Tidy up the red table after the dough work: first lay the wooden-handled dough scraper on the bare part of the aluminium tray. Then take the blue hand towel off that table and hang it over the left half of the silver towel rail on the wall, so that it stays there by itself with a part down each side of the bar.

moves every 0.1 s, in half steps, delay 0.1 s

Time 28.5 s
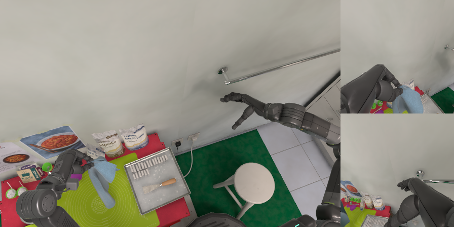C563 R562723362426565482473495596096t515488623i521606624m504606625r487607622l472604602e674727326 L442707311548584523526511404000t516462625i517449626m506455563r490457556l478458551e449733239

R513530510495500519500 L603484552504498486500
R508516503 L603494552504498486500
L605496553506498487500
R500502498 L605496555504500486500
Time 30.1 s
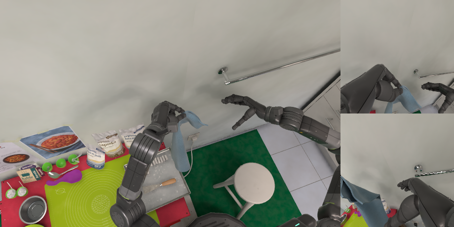C563 R564730365418553480474496596096t515488623i521606624m504606625r487607622l472604602e679734323 L515700351571564531532511406000t516462625i517449626m506455563r490457556l478458551e469739274

hold
hold
hold
R501502496 L499502496i509541472
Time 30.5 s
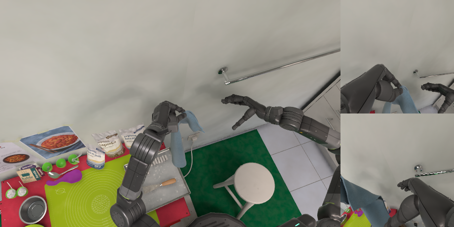C563 R564730365418553480474496596096t515488623i521606624m504606625r487607622l472604602e679734323 L515700351571564531532511406000t516462625i517449626m506455563r490457556l478458551e469739274

hold
L499502496
hold
hold
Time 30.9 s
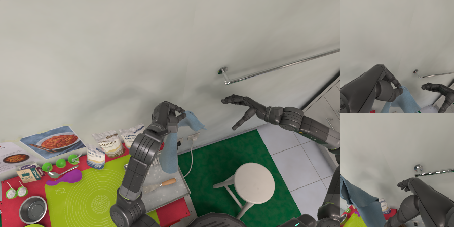C563 R564730364418553480474496596096t515488623i521606624m504606625r487607622l472604602e679734323 L515700351571564531532511406000t516462625i517449626m506455563r490457556l478458551e469740274

hold
hold
hold
hold
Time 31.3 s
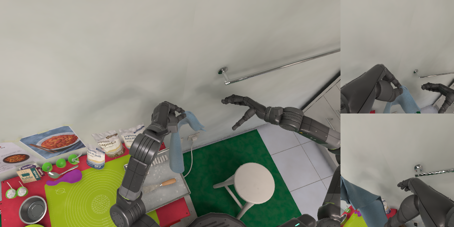C563 R564730364418553480474496596096t515488623i521606624m504606625r487607622l472604602e679734323 L515700351571564531532511406000t516462625i517449626m506455563r490457556l478458551e469740274

hold
hold
hold
hold
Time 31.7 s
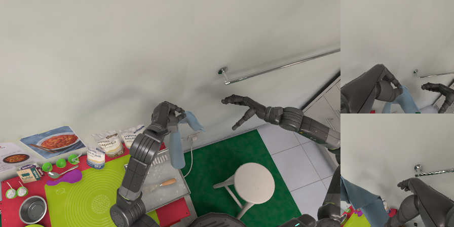C563 R564730364418553480474496596096t515488623i521606624m504606625r487607622l472604602e679734323 L515700351571564531532511406000t516462625i517449626m506455563r490457556l478458551e469740274

hold
hold
hold
hold
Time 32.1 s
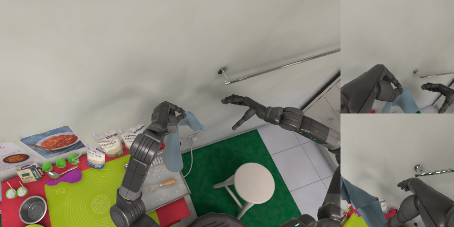C563 R564730364418553480474496596096t515488623i521606624m504606625r487607622l472604602e679734323 L515700351571564531532511406000t516462625i517449626m506455563r490457556l478458551e469740274

hold
hold
hold
hold
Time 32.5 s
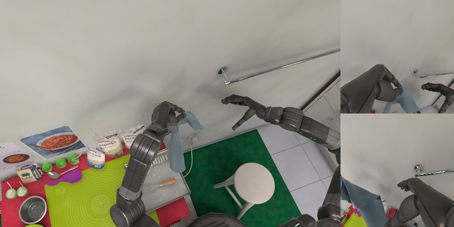C563 R564730364418553480474496596096t515488623i521606624m504606625r487607622l472604602e679734323 L515700351571564531532511406000t516462625i517449626m506455563r490457556l478458551e469740274

hold
hold
hold
hold
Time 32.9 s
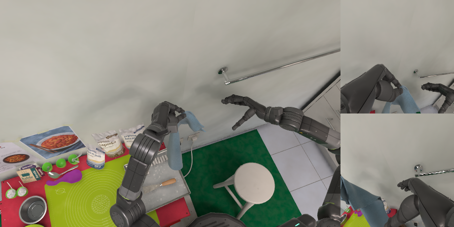C563 R564730364418553480474496596096t515488623i521606624m504606625r487607622l472604602e679734323 L515700351571564531532511406000t516462625i517449626m506455563r490457556l478458551e469740274

hold
hold
hold
hold
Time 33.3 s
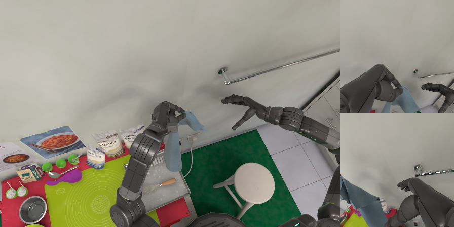C563 R564730364418553480474496596096t515488623i521606624m504606625r487607622l472604602e679734323 L515700351571564531532511406000t516462625i517449626m506455563r490457556l478458551e469740274

hold
hold
hold
hold
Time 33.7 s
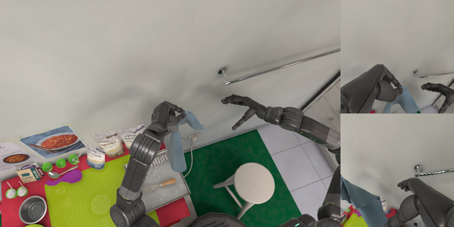C563 R564730364418553480474496596096t515488623i521606624m504606625r487607622l472604602e679734323 L515700351571564531532511406000t516462625i517449626m506455563r490457556l478458551e469740274

hold
hold
hold
hold
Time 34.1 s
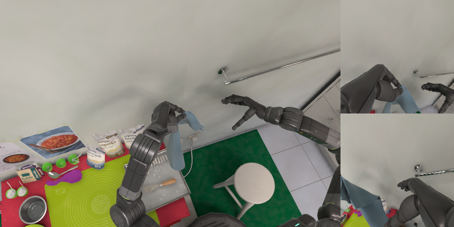C563 R564730364418553480474496596096t515488623i521606624m504606625r487607622l472604602e679734323 L515700351571564531532511406000t516462625i517449626m506455563r490457556l478458551e469740274

hold
hold
hold
Li509541472
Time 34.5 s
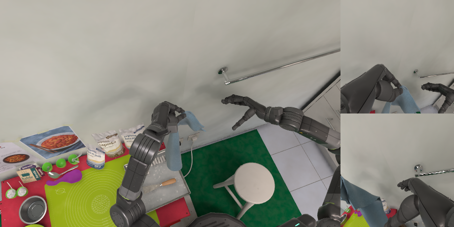C563 R564730364418553480474496596096t515488623i521606624m504606625r487607622l472604602e679734323 L515700351571564531532511406000t516462625i517449626m506455563r490457556l478458551e469740274

hold
hold
hold
hold
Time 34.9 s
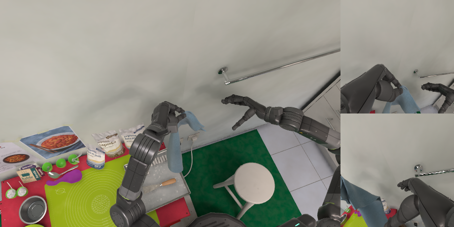C563 R564730364418553480474496596096t515488623i521606624m504606625r487607622l472604602e679734323 L515700351571564531532511406000t516462625i517449626m506455563r490457556l478458551e469740274

hold
hold
hold
hold
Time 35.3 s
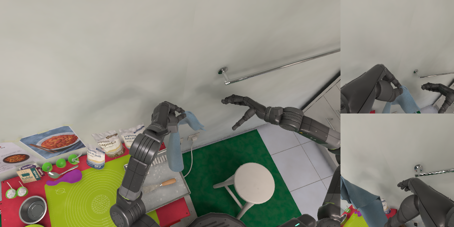C563 R564730364418553480474496596096t515488623i521606624m504606625r487607622l472604602e679734323 L515700351571564531532511406000t516462625i517449626m506455563r490457556l478458551e469740274

hold
hold
hold
hold
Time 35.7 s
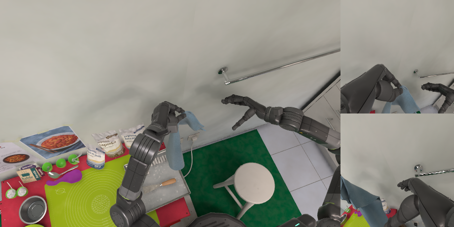C563 R564730364418553480474496596096t515488623i521606624m504606625r487607622l472604602e679734323 L515700351571564531532511406000t516462625i517449626m506455563r490457556l478458551e469740274

hold
hold
hold
hold
